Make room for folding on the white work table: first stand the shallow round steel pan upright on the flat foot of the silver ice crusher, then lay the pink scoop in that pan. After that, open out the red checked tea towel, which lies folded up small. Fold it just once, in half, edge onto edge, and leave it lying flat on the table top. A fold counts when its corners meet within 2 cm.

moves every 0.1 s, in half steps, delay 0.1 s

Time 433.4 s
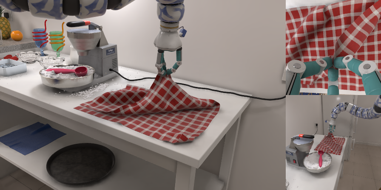C521 R523561469500597525537523410002t500490644i508504643m493504643e480499401

R510450408537500502500e482494362
R513466402539502503500e475508367
R517488401539502503500e469524380
R518506405541502503500e463542394
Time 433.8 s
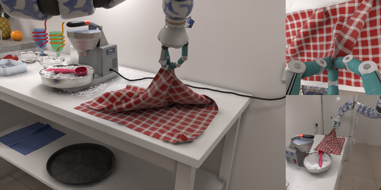C521 R525554455499590544536541416002t500490644i508504643m493504643e476499380

R519524407539504503500
R518536411539504503500
R517544420537504502500
R515550427533504503500
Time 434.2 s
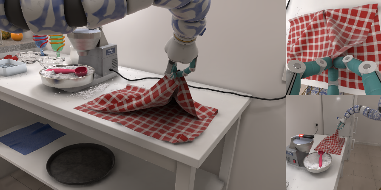C521 R529559440498578563533560427002t500490644i508504643m493504643e471508366

R512556437530504502500
R511560441528506503500
R511564445527506503500
R510564448525506504500
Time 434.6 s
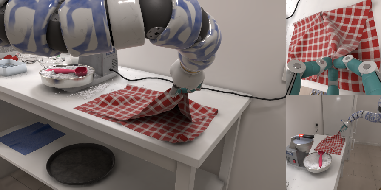C521 R531568430498566575530572438002t500490644i508504643m493504643e468517362

R508558457522504503500
R506552462520502502500
R500534477513502502500
R498518488
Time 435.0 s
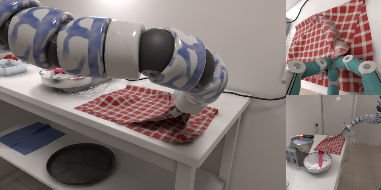C521 R533577424498555583527581447002t500490644i508504643m493504643e469523361

hold
hold
hold
hold
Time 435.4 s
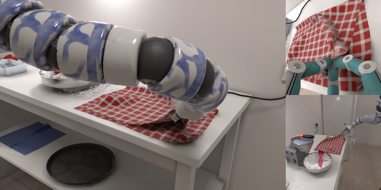C521 R533578424498555583527581447002t500490644i508504643m493504643e469523361

R498518501
R500536500
R500552500
R500554500
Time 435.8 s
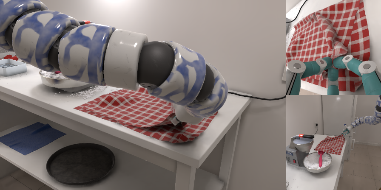C521 R533584423498555583527581447002t500490644i508504643m493504643e470524363

R499550498
R497544497
R497528497
hold
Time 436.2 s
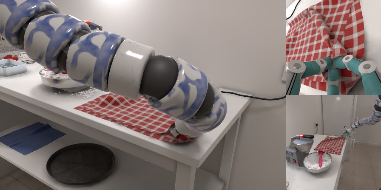C521 R533590423498555584527581448002t500490644i508504643m493504643e473526365

hold
hold
hold
hold
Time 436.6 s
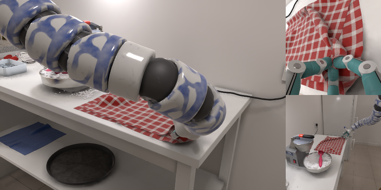C521 R533591423498555583527580447002t500490644i508504643m493504643e473526366

R502504493
R506508487
R512510479
R515508476
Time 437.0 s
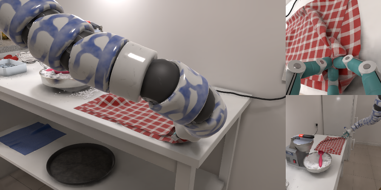C521 R534593421498555583527581447002t500490644i508504643m493504643e475525366

R514506474
R512508473
R507512472
R508512474
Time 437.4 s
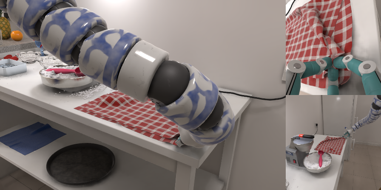C521 R537595416498555584527581447002t500490644i508504643m493504643e480522366

R507514477
R504512482
R500510487
hold
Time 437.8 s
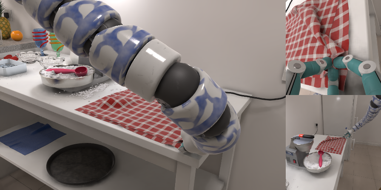C521 R538597413498555584527581447002t500490644i508504643m493503643e485520366

hold
hold
hold
hold
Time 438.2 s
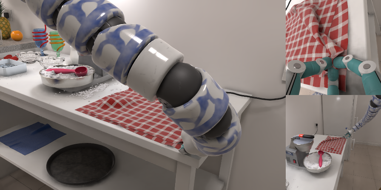C521 R538597413498555583527580447002t500490644i508504643m493503643e486519366

hold
hold
hold
hold
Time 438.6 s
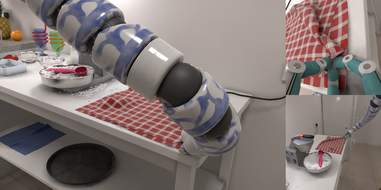C521 R538597413498555583527580447002t500490644i508504643m493503643e486519366

hold
hold
hold
hold
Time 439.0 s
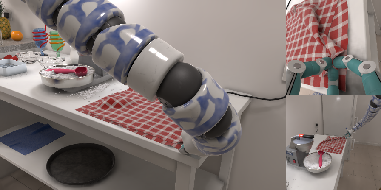C521 R538597413498555583527580447002t500490644i508504643m493503643e486519366

hold
hold
hold
hold
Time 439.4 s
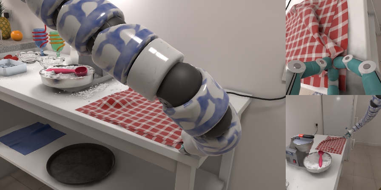C521 R538597413498555583527580447002t500490644i508504643m493503643e486519366

hold
hold
hold
hold
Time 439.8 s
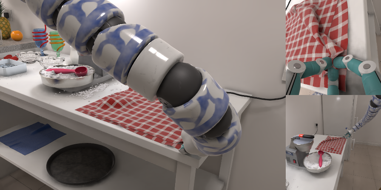C521 R538597413498555583527580447002t500490644i508504643m493503643e486519366

hold
hold
hold
hold
